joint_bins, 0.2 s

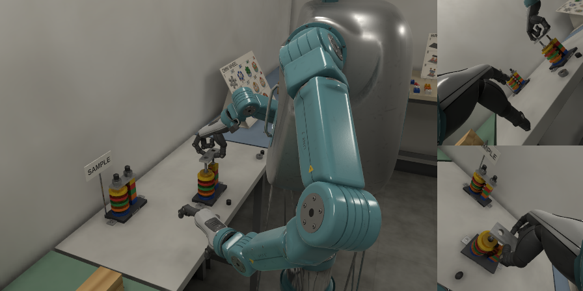R joints 7 10 -49 120 -20 -92 52, 348 -50 140, 1 2 -100, 100 -9 1, 16, tips 17 25 107, 18 67 108, 6 45 63. L joints -32 55 -28 105 43 30 -13, 274 250 82, 55 -33 -77, -66 40 -64, 96, tips 15 12 123, 21 -106 124, 4 -106 125. Torso joints 438. Base. Camera -36 970 710, 30 -85 -44, -94 -33 0

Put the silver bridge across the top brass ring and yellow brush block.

128 127 128 127 126 128 129 3 128 128 128 128 128 128 128 128 128 128 128 128 128 128 128 128 255 128 128 128 128 128 128 128 128 128 128 128 128 128
